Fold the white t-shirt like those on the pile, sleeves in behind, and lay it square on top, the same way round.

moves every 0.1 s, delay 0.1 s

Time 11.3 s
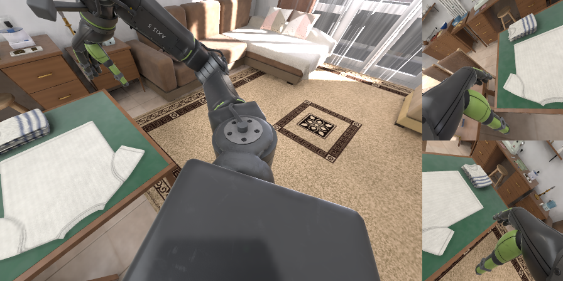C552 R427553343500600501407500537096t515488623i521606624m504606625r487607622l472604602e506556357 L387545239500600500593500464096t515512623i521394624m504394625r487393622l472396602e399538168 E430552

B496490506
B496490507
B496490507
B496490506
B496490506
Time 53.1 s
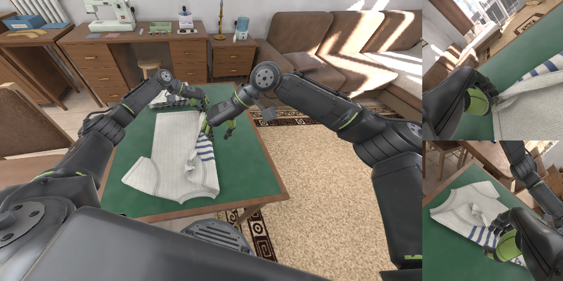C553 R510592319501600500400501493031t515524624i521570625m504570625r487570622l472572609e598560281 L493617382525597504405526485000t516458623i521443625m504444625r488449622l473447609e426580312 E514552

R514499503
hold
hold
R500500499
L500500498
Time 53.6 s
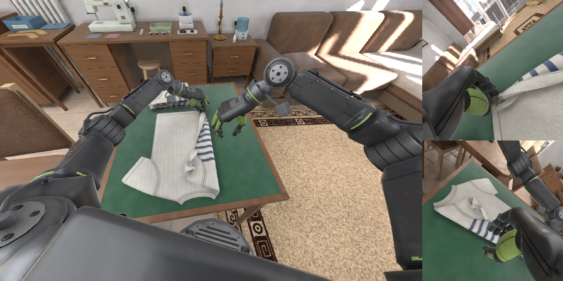C553 R516591321500600500400500494031t515524624i521570625m504570625r487570622l472572609e601560278 L493618382525597504405526485000t516458623i521443625m504444625r488449622l473447609e426580312 E514552

L499501497499500504500t501493497i500505498m500500499r499495501l499495501
L498501497498500508500t500508501i500494500m500491500r499486501l499489501
L498500497498500511500t499519502i500486500m500487500r500482500l500481500
L497501497498500513500t499521502i500485500m500486500r501487499
L498500498498500514500t500514501m500492500r501491499
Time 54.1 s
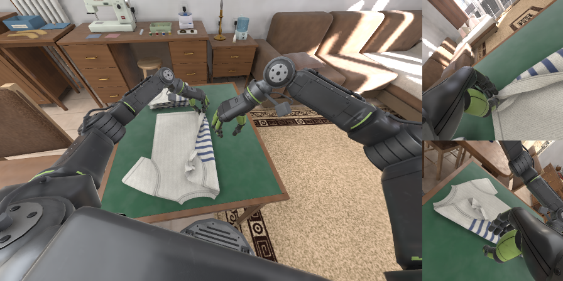C553 R516591321500600500400500494031t515524624i521570625m504570625r487570622l472572609e601560278 L491618381515599502402516484012t515465623i521438625m504436625r487437622l472436610e427577313 E514552

L499499498497500515500t500505500i500497500l500496499
L498498497497500515500
L495498497498500514500
L491499496498500510500
L489500494499500506500
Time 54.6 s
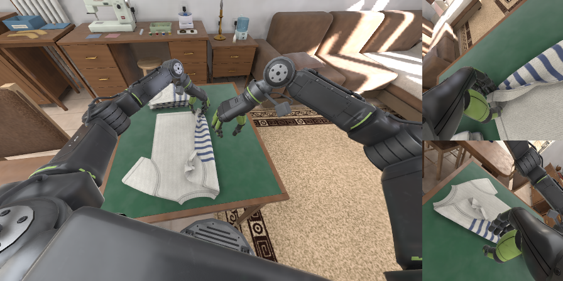C553 R516591321500600500400500494031t515524624i521570625m504570625r487570622l472572609e601560278 L488618381489599498402488484034t515478624i521429625m504428625r488428621l472426609e433571317 E514552

L487500494
L486500495500500501500
L486500495
L486500494
L485500494
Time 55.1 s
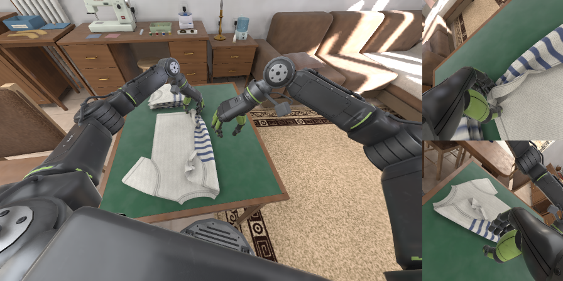C553 R516591321500600500400500494031t515524624i521570625m504570625r487570622l472572609e601560279 L480618379483599497403483484034t515478624i521429625m504428625r488428621l472426609e428570316 E514552

L485499495
L486499495
L486500495
L485501496
L485501496e485498493
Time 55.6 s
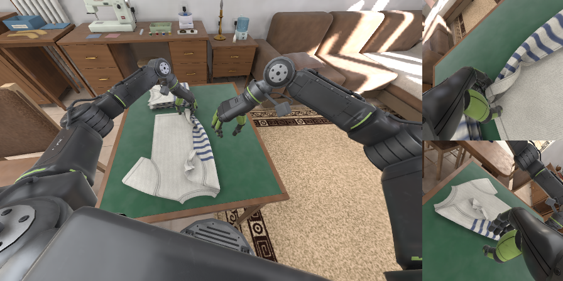C553 R516591321500600500400500494031t515524624i521570625m504570625r487570622l472572609e601560279 L472617377483599498403483484034t515478624i521429625m504428625r488428621l472426609e421571313 E514552

L486501495
L487499495
L489496494
L491491493
L493482492500500498500
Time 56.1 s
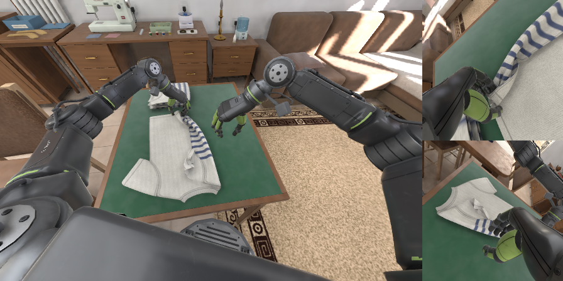C553 R516591321500600500400500494031t515524624i521570625m504570625r487570622l472572609e601560278 L464617375483599498403483484034t515478624i521429625m504428625r488428621l472426609e415569310 E514552

L494475492501500494500
L495473492502500492500
L497476492501500492500
L500485495
L501495498500500499500
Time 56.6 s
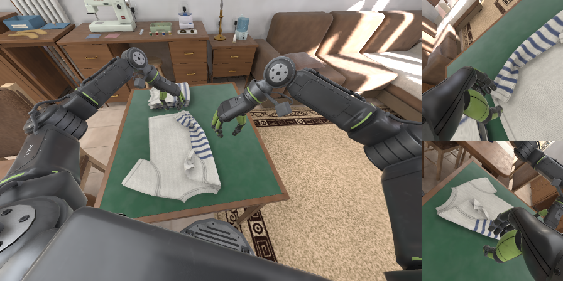C553 R516591321500600500400500494031t515524624i521570625m504570625r487570622l472572609e601560279 L460604372494600499402494484034t515478624i521429625m504428625r488428621l472426609e408567307 E514552

hold
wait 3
L501501498
hold
L502501498
L502500498
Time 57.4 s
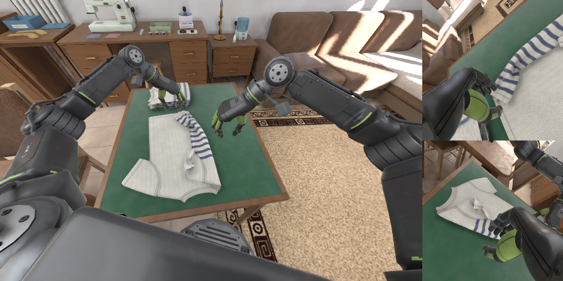C553 R516591321500600500400500494031t515524624i521570625m504570625r487570622l472572609e601560279 L460603372495600499401495484034t515478624i521429625m504428625r488428621l472426609e407567306 E514552

hold
hold
R493508494499498503500t500505500i500491500m500495500r500495500l500495500 L503503501500501498500t500506500i500494500m500494500r500494500l500494500
R485516489499496506500 L505507503501502497500
R481519488499495507500i500496500m500495500r500494500l500495500 L505509504501503497500
R480518490499494507500t500504500i500497500m500495500r500495500l500495500 L504508504501503497500
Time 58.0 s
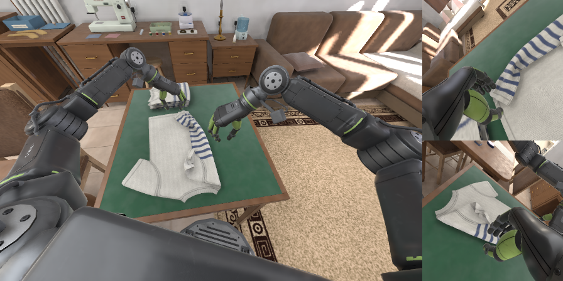C553 R511595319495600499401495491021t515528624i521562625m504565625r487566622l472568609e600563279 L462605373498600500401498486044t515483624i521424625m504423625r488423622l472421609e408568307 E514552

R480518489499494507500t500504500i500499500 L504508504500502497500
R481518488499495507500t499500500i501500500m500499500 L505508504500502497500
R481518488499495507500t500506498i500496499m500498499 L505508504501503497500
R480518489498495507500t499500500i500501500m500499500e475514508 L505508503501503497500
R480518489498495507500t500506499i499497500m500498500 L505508503500502497500
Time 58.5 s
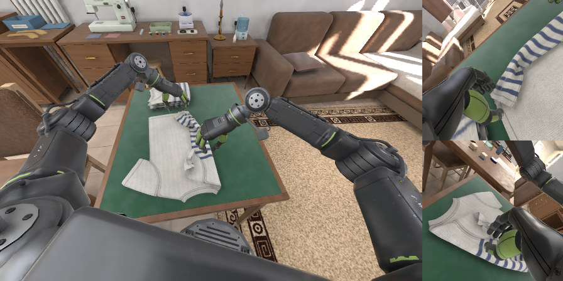C553 R499605313482598496404482480013t515533624i521560625m504561625r487562622l472563609e595574279 L464610376504600501400504491046t515484624i521423625m504422625r488422621l472420609e412570308 E514552

R482519490499495507500t501509498i500496499m500497499 L504508504500502497500
R490519493t501513496i500493498m500496498 L503511501
R498518496t500496501i500502500m500501500 L501515498
R502516498 L500515498
R502514499 L501513499
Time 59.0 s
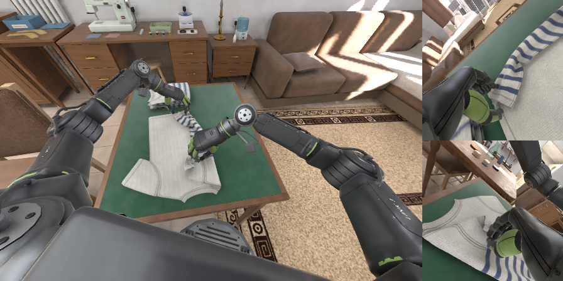C553 R492614310475597493407474476004t516539622i521558624m504559624r487562622l472563609e591582278 L465616377507600500400507494046t515484624i521423625m504422625r488422621l472420609e414573309 E514552

R502512500i500502501 L501511498
R501510499 L501509497
R501506498 L501505498
hold
hold
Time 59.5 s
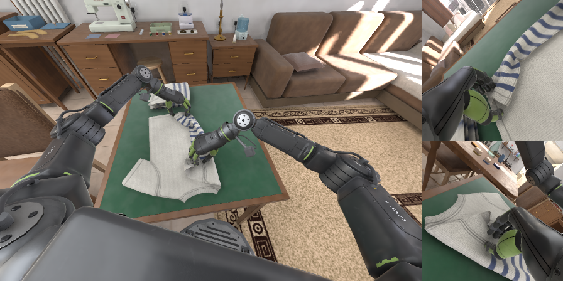C553 R492619310475597494406474476013t515533624i521561625m504561625r487562622l472563609e590585277 L465620378507600501401507493046t515484624i521423625m504422625r488422621l472420609e415575309 E514552

hold
R495502498502501494500t500486501i500511500m500512501r500510500l500510500 L504503500500497501500t501508500i500493500m500493500r500493500l501493500
R489501496503503488500t500484501 L507503501500494501500t500509500
R491501496503502491500t500484500m500509500r500509500l501509500 L506503500t500509500
Rt500488500 Lt500506500l500499500
R502502499
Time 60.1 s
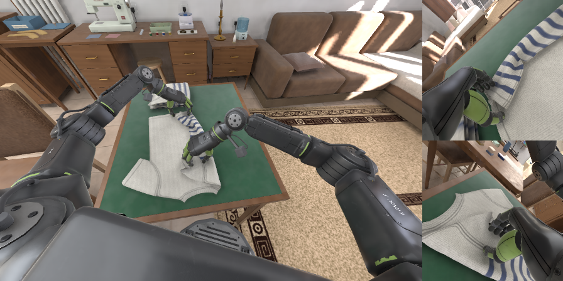C553 R490619310486599497404486477035t515522624i521571626m504572626r487571622l472573609e587581281 L467620378506600501401506488059t515490624i521416625m504416625r488416621l473414609e415575309 E514552

Rt501494500l500501500
Rt501496500
Rt501499500i500499500m500499500r500495500l500496500 L500503498500499500500
Rt500507500i500496500m500498500r500494500l500494500
R500502499500500500500t501509499i500496499m500498499 Lt500510500i500493500m500493500r500493500l500494499
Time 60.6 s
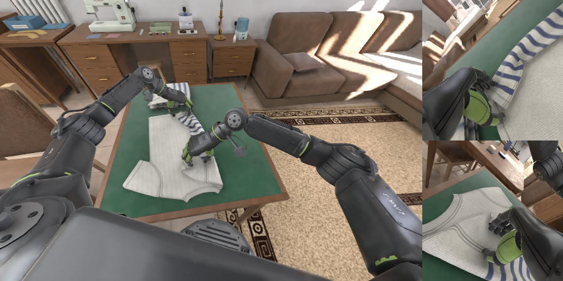C553 R490619310487599497404486477039t515517624i521572626m504572625r487572622l473574609e587580281 L467620378506600501401506488061t515492624i521416625m504416625r488416621l473413609e415575309 E514552

R495502497500501497500t500504500i500501500m500502500r500503500l500502501e480491511 L503504499499498501500t500511499e498499499
R490502496501501496500t500493501i500510500m500509500r500512500l500509500 L506504501499496501500t500510499
R493501497t500487501i500514500m500513500r500515500l500513500 L504503500500497501500t501507499l500499500
R499501498500500499500t500488500i500511500m500510500r500512500 Ll500499500
Rt499490500l500507499 Lt500501500
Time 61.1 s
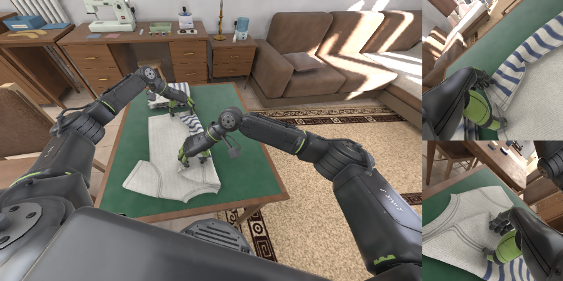C553 R487619309491600498403491478045t515518624i521578625m504578625r487578622l473578610e585578283 L469620379505600501401505484078t515502624i521409625m504409625r488409621l472407608e415574309 E514552

Rt500492500l500504499 Lt500500501
Rt500493500l500503500 Lt500499501
Lt501498501
Lt501497500i500501500m500501500r500505500l500505501
R500502499t500490500i500507500m500507500r500507500l501503500 L501503499t501495500i500502500r500506500l500506501
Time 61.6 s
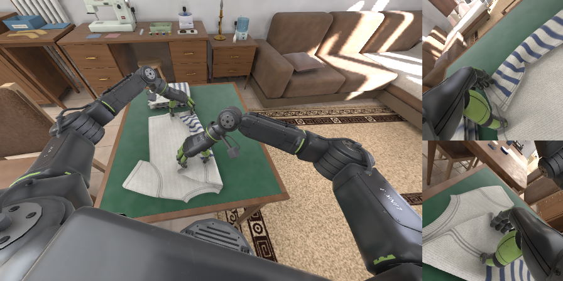C553 R487619309492600498403492478060t515508624i521583625m504583625r487584622l472586609e584577283 L469620379504600501401505484078t515502624i521409625m504409625r488409621l472407608e415574309 E514552

R495501498500500499500t500485499i500512500m500512500r500512500l500508498 L504503500500498500500t500498500i500499500m500499500r500501500l500501500
R492501497501501498500t500484499 L507502501499497500500t500501500i500494500m500495500r500492500l500493498
R495502498t500488499l500506498 L506502500499498500500t500503500i500492500m500492500r500488500
R499501498t500494499 L504502499500499500500t500503500i500494500l500495498
Rt500499500 Li500497500l500496498
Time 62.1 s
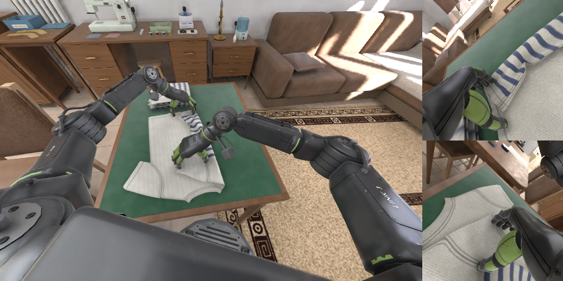C553 R484619308494600499402494479088t515492623i521594625m504595625r487595622l472594608e582576284 L470620380504600501402504481084t515504624i521405625m504405625r488405622l472405607e416574310 E514552

Rt500508502i500497500m500498500r500494500l500496502 Lt500500501
Rt501516503i500494501m500496500
Rt501522502i500491501m500495500
Rt501517501r500498500l500498501
Rt500509500m500497500r500498500l500498501
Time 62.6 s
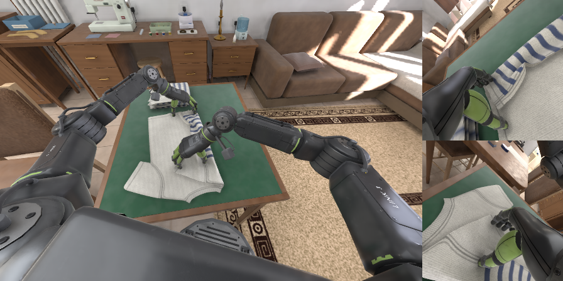C553 R484619308494600499402494479073t515503626i521589626m504591625r487590622l472591608e582576285 L470620380504600501402504480089t515505625i521402625m504402625r488401622l472401605e416574310 E514552

Rt500502499i500499499m500497500r500496500l500496501 Lt501502500i500498500m500497500r500497500l500498499
R497502498500500500500t500497500i500503500m500501500r500499500l500499500 L502502499500499500500t501507498i500495500m500493500r500493500l500495498
R492502497500500499500t500488500i500511500m500509501r500509501l500506497 L506502500500498500500t501509497i500495499m500493500
R492502497t500481498i500517499m500516500r500517500l499515494 L505502500500498500500t501508497i500496499r500496500l500497498
Rt500483497i500516498m500515500l500512495 Lt501505498
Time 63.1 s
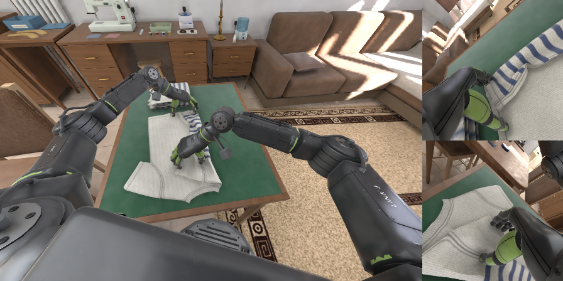C553 R482619308495600499402495479071t515505626i521590626m504591625r487590622l472590609e580576285 L471620380503600501402504479096t515510623i521397625m504396625r488395622l472398603e416574310 E514552

Rt500486496r500510499l500507497
Rt500491497l500504498 L502500498
Rt500494498 Lt500499500
Lt500497501
Rt500502501 Lt501495502
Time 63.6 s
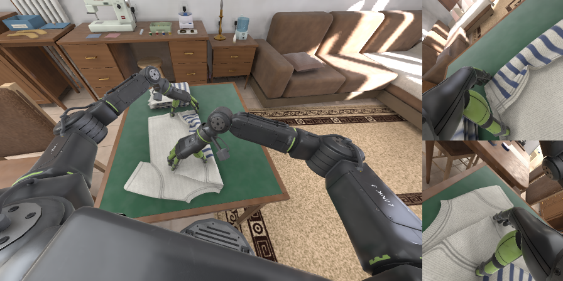C553 R481619308495600499402495479096t515484621i521606624m504606626r487606622l472604602e579576285 L472620380503600501403504478096t515514621i521395624m504394625r488394622l473399604e417574310 E514552

R501500499t500503502 Lt501493502
Rt500504502 Lt501493502
Lt500493502
hold
Lt500498500
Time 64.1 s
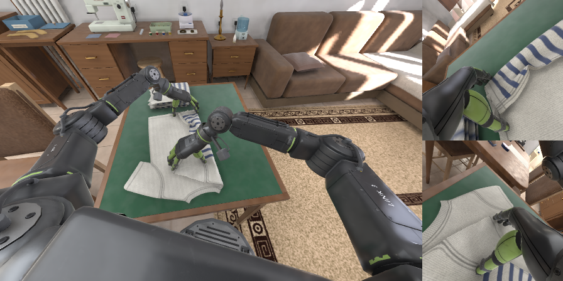C553 R481619308495600499402495479096t515487623i521606624m504606626r487606622l472604602e579576285 L472620380503600501403503478096t516508624i521395624m504394625r488394622l473399604e417574310 E514552

hold
hold
hold
hold
Lt499499500
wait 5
Rt501501501
hold
hold
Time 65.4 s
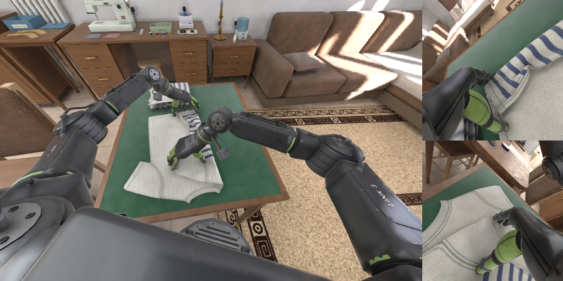C553 R481619308495600499402495479096t515488623i521606624m504606626r487606622l472604602e579576285 L472620380503600501403503478096t515508623i521395624m504394625r488394622l473399604e417574310 E514552

hold
hold
hold
Rt500501500
hold
hold
Rt499500500
Rt500499500
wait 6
Lt500499500
hold
hold
hold
hold
hold
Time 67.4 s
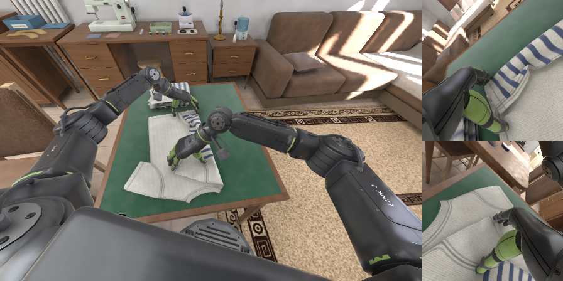C553 R481619308495600499402495479096t515488623i521606624m504606626r487606622l472604602e579576285 L472620380503600501403504478096t515508623i521395624m504394625r488394622l472398603e417574310 E514552

hold
R502496498 L501496498
R502491498 L501491499
R502487499 L501486499t500501501
R503485500 L500484498t500503500
R510485502500502500500 L499486495t500503500
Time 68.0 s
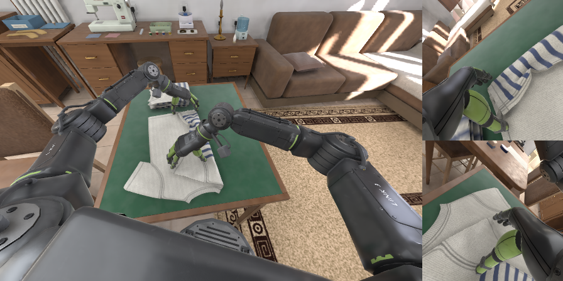C553 R482614308495600499402495479096t516488623i521606624m504606626r487606622l472604602e580574286 L472616380504600501403504478096t515509623i521395624m504394625r488394622l472397603e416573310 E514552

R519487504500504499500 L498489492t500502500
R528487506500506499500e507486501 L497490489499500501500
R534485507500507499500 L496489488
R538482507500508499500 L495488486500499501500
R540481508500509499500 L495487484
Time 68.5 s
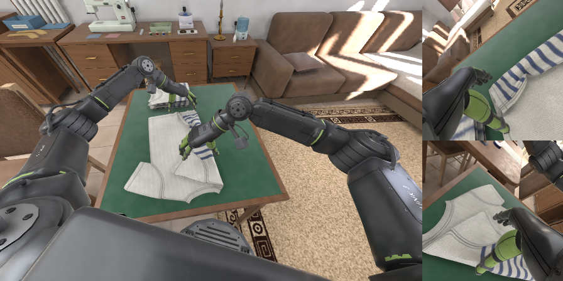C553 R495606311497600499401497489096t516488623i521606624m504606625r487606622l472604602e590569283 L470610376503600501403503478096t515511623i521395624m504394625r488394622l472397603e412571308 E514552

R540479508500509498500 L494486484500500501500
R540479508500509498500 L494486485499500501500
R539481509500508499500 L495486487499500501500
R536484509500507499500e508485497 L496487488
R530487507500506499500e503485500 L497489489500500501500
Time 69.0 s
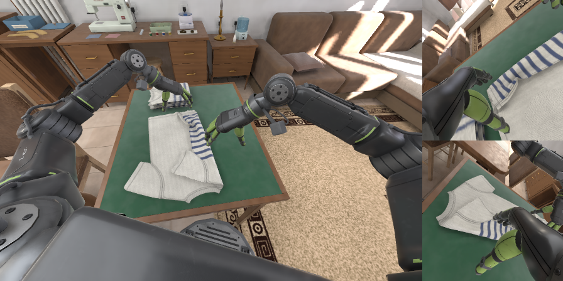C553 R516595315499600500400499505096t516488623i521606624m504606625r487606622l472604602e605563275 L466602369501600501403501477096t515511623i521395624m504394625r488394622l472397603e405568305 E514552

R524491505500505499500 L497492491
R514495503500503499500 L499496495
hold
L501500499
hold
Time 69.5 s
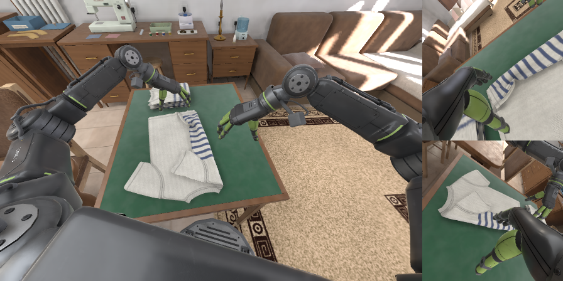C553 R524591317500600500401500512096t516488623i521606624m504606625r487606622l472604602e611560271 L464599366500600501403501477096t515511623i521395624m504394625r488394622l472397603e402567303 E514552

R502501499t499509502i500495502m500494500r500495500l500496502 L502500498t500495501i500507501m500506500r500506500l500505503
R507502502500502500500t499515502i500488501m500488500r500489500l501491505 L508501493500502500500t500489501i500516501m500512500r500512500l500510505
R513502507500503500500i500488501m500489500r500489500 L515502488499505500500t500486501m500512500r500512500l500510505
R518502510500504501500i500490500m500489500r500489499l500494503 L519501484499507501500t500488500i500511500m500512500r500512500l500511503
R520502511500505501500i500490500m500488500r500489500l500492503 L521501482500507501500t500489500i500512500m500512500r500512500l500511502
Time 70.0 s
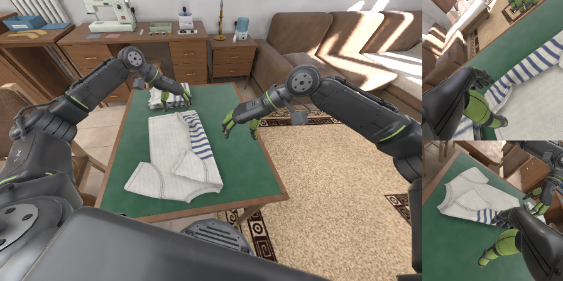C553 R528592320500600500401500515078t514501625i521593626m504595625r487595622l473596607e612560270 L468599363500600500402500482076t516499625i521410625m504406625r488406622l472408608e403567303 E514552

R522503512500505500500i500489500m500488500r500489500l500491502 L524500480500508500500t499489500i500512500m500512500r500512500l500513500
R524504513500505500500t500501498i500490500m500488500r500488500l500490502 L526500479500509500500t500489500i500512500m500512500r500512500l500511500e499501499
R526505515500506500500t500506499i500490500m500488500r500488500l500487500 L527500477500510500500t500490500i500505500m500512500r500511500l500504500
R527505516500507500500t500509500i500489500m500488500r500488500l500488500 L528500475500510500500t500491500i500505500m500505500r500505500l500503500
R528505517500507500500t500510500i500494500m500494500r500495500l500490500 L529501474500511500500t500497500m500505500r500504500
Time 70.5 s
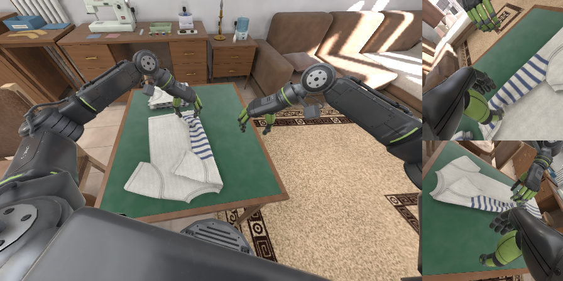C553 R540593327500600500403500525054t515507625i521577626m504576626r487577622l472579609e615561267 L481599352500600501400500498043t515483625i521425625m504425625r488425622l472423609e406568305 E514552

R529504517500507500500t500511500i500494500m500496500r500495500 L531500474500511500500t500497500m500502500
R529504517500507500500t500510500e495494506 L532500473499511500500t500496499i500503500m500503500
R530505517500507500500t500502499i500496499m500497499 L533501472499512500500t500499500i500501500m500501500
R530504518501508500500t501510498i500493498m500496499 L533501472500512500500t500499500
R530504519501508500500t500504499i500498499m500499499 L533501472500512500500i500499500
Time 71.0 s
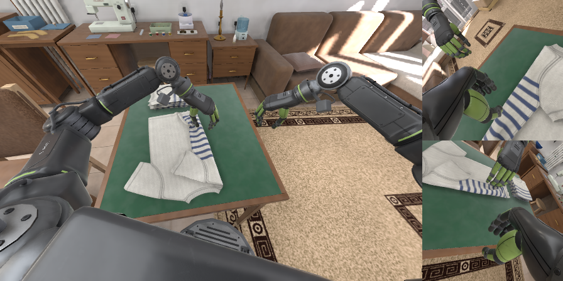C553 R556596337499600499408500538034t515520624i521569625m504569625r487570622l472572610e617561264 L497599337500600500402500520034t515478624i521429625m504428625r488427622l472425609e414570310 E514552

R530504519500507499500t501511498i500496499m500498499 L532500473500512500500
R529505518500507499500t500500501i500504501m500502501 L531499474500511500500
R528504517501507500500t500502500i500500501m500500501 L530500475500511500500e510502504
R528504515501507500500t499496501i500504501m500502501 L528500476500511500500e510501504
R526504515500506500500 L527500478499510499500e510503503
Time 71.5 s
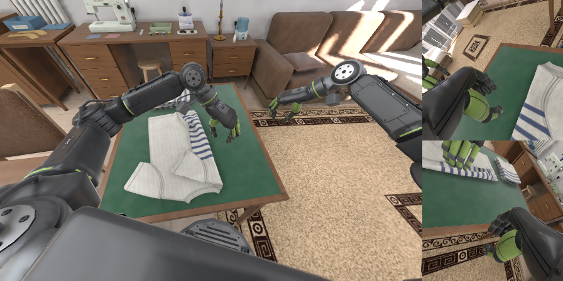C553 R572597347500600500414500551026t515527624i521567625m504568625r487570622l472572610e617562264 L513599322500600501409499541035t515478625i521428625m504428625r488427622l472425609e427572315 E514552

R523503515500506500500 L526500480499509499500
R520502514500505500500 L524500482500508500500
R518503512500505499500 L522501482500507500500
R517503509501504499500 L519501483500507500500
R515502507501503500500 L516501486500506500500
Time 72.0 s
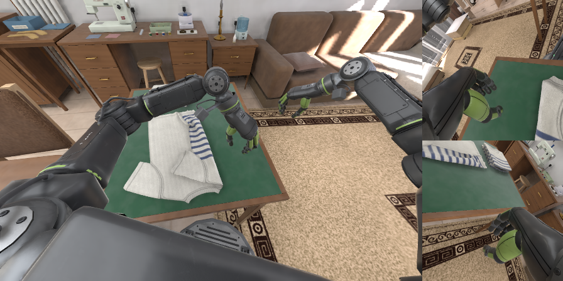C553 R583599354500600500420500560030t515524624i521570625m504570625r487570622l472572610e614561267 L525599312500600500417500555035t515478625i521428625m504428625r488427622l472425609e439572318 E514552

R510501503500502500500 L510501492
L504501497
hold
hold
hold
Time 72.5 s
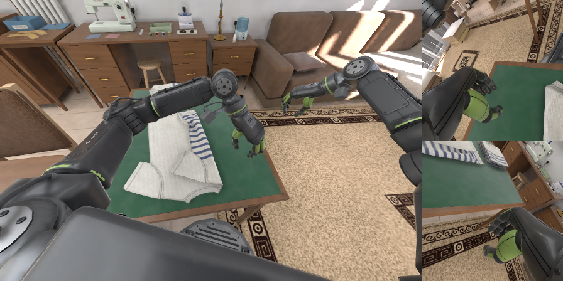C553 R587599356500600500421500561030t515524624i521570625m504570625r487570622l472572610e613561268 L528599309500600500419500558035t515478625i521428625m504428625r488427622l472425609e444572319 E514552

hold
hold
L502501500
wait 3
B500500502
B500501509
B500502520
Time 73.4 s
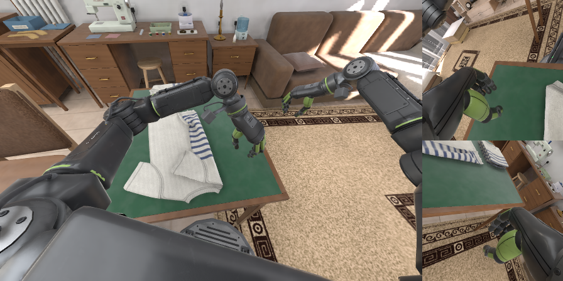C553 R587599356500600500421500561030t515524624i521570625m504570625r487570622l472572610e613561268 L529599309500600500419500558035t515478625i521428625m504428625r488427622l472425609e444572319 E514552

R500501500 B500503531
B500505540
B501506548
B501506556
B500507564
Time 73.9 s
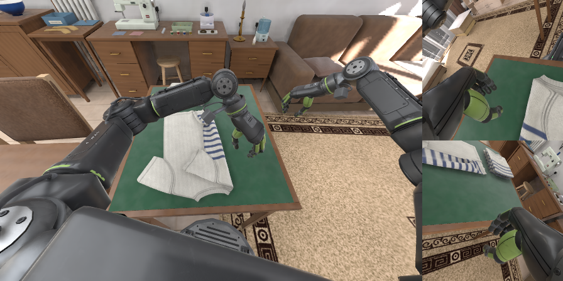C553 R586599356500600500421500561030t515524624i521570625m504570625r487570622l472572610e613561269 L528599309500600500419500558035t515478625i521428625m504428625r488427622l472425609e444572319 E514552

B500507570
B501508574
B501508577
B500508578
B500508578
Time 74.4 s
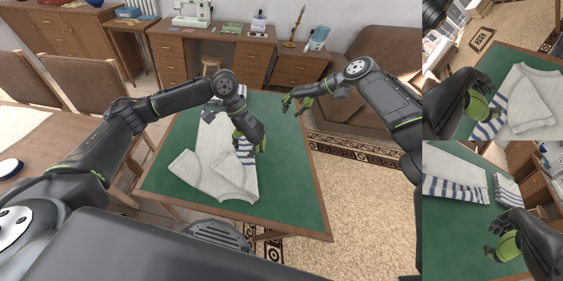C553 R587599356500600500421500561030t515524624i521570625m504570625r487570622l472572610e613561268 L529599309500600500419500558035t515478625i521428625m504428625r488427622l472425609e444572319 E514552

B501508577
B501508575
B500508571
B500507565
B501505558
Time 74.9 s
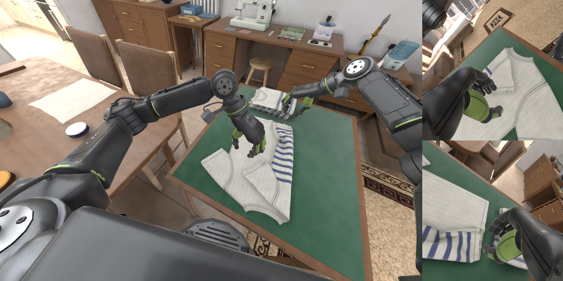C553 R586599355500600499421500561030t515524624i521570625m504570625r487570622l472572610e611560267 L528599309500600500419500558035t515478625i521428625m504428625r488427622l472425609e442572318 E514552

B501505552
B500505543
B500504534
B500503523
B500501513
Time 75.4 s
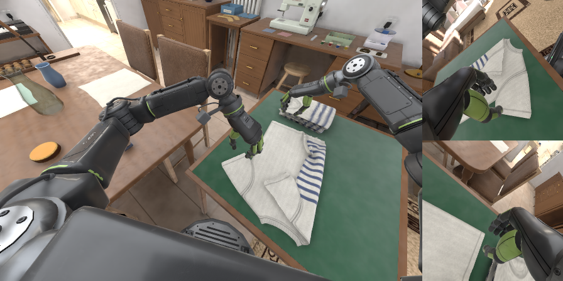C553 R584598354501600500421501561030t515524624i521570625m504570625r487570622l472572610e611559265 L525598307500600500419500558035t515478625i521428625m504428625r488427622l472425609e439572317 E514552

hold
R500500497
hold
hold
hold
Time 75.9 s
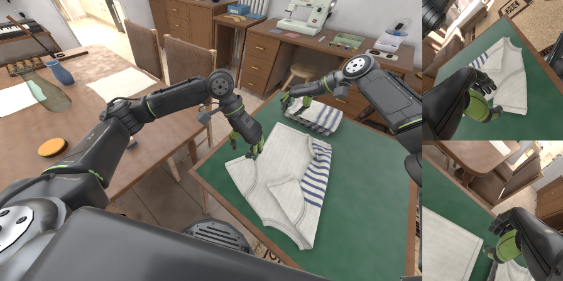C553 R583598354500600500421500561030t515524624i521570625m504570625r487570622l472572610e610559265 L525598307500600500419500558035t515478625i521428625m504428625r488427622l472425609e438572317 E514552

hold
hold
R500500497 E493500
E471500
E440500
E415500
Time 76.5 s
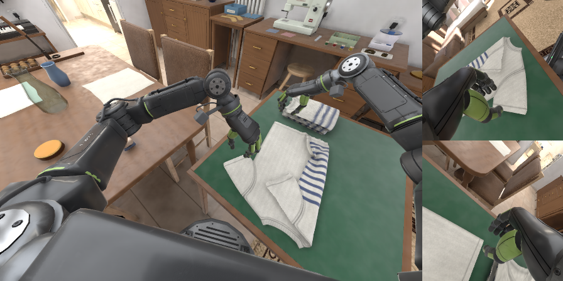C553 R578598357500600500419500558030t515524624i521570625m504570625r487570622l472572610e609559269 L522598308500600500417500555035t515478625i521428625m504428625r488427622l472425609e435572314 E512552

E406500
E420500
E449500
hold
hold
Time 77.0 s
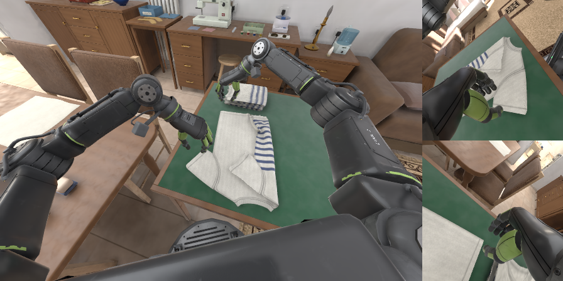C553 R517598379500600500402500520030t515524624i521570625m504570625r487570622l472572610e581560311 L486598311500600500401500516035t515478625i521428625m504428625r488427622l472425609e404572281 E488552

L501500499
hold
hold
hold
R501506499 L501506499
R500512499 L500512498
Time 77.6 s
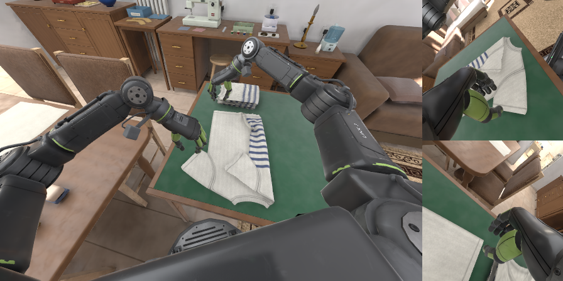C553 R512599379500600500401500517030t515524624i521570625m504570625r487570622l472572610e578560314 L483599311500600500401500513035t515478625i521428625m504428625r488427622l472425609e402572278 E486552

R499517500500499500500 L499517499
R498520500 L499519499
R498522500 L499521498500501500500
R498522501500499499500 L499522498
R498521501 L499522498
